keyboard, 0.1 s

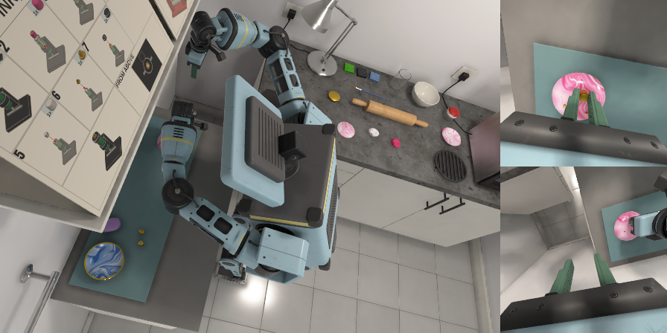R 41 995 883, 0 100 0, -26 0 -97, 38. L 9 1195 687, 0 100 0, -25 0 -97, 17. Camera 1250, 22 87 44, 97 -24 0

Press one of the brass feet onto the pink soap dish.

L> f1 x17
